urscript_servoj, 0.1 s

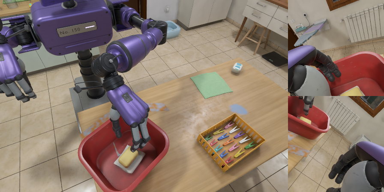R joints 122 62 -76 131 84 -95 68, 620 -340 1044, 1 0 -100, 100 0 1, 26, tips 26 56 218, 42 108 219, 11 108 219, -17 70 116, -37 68 105. L joints 110 10 -85 70 53 -83 91, 1035 20 976, 21 -17 -96, -88 -46 -11, 74, tips 26 -32 218, 42 -132 220, 11 -132 219, -17 -71 115, -37 -68 105. Torso joints 256. Camera 1395 -61 1681, -60 28 -75, 42 91 0
servoj([2.1333, 1.0824, -1.3329, 2.2936, 1.4641, -1.6507, 1.1908]) # right
rq_move(215) # right
set_thumb([0.026, 0.056, 0.218]) # right
set_index([0.042, 0.108, 0.219]) # right
set_middle([0.011, 0.108, 0.219]) # right
set_ring([-0.017, 0.070, 0.116]) # right
set_little([-0.037, 0.068, 0.105]) # right
servoj([1.9138, 0.1733, -1.4898, 1.2157, 0.9254, -1.4543, 1.5936]) # left
rq_move(142) # left
set_thumb([0.026, -0.032, 0.218]) # left
set_index([0.042, -0.132, 0.220]) # left
set_middle([0.011, -0.132, 0.219]) # left
set_ring([-0.017, -0.071, 0.115]) # left
set_little([-0.037, -0.068, 0.105]) # left
set_torso([0.256])

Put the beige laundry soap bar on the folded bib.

servoj([2.1325, 1.0824, -1.3337, 2.2949, 1.4613, -1.6501, 1.1921]) # right
set_middle([0.011, 0.109, 0.220]) # right
set_little([-0.037, 0.068, 0.104]) # right
servoj([1.9434, 0.2268, -1.4578, 1.3324, 0.9548, -1.5347, 1.6131]) # left
set_thumb([0.027, -0.031, 0.218]) # left
set_middle([0.011, -0.133, 0.219]) # left
set_ring([-0.017, -0.071, 0.116]) # left
set_little([-0.037, -0.069, 0.104]) # left
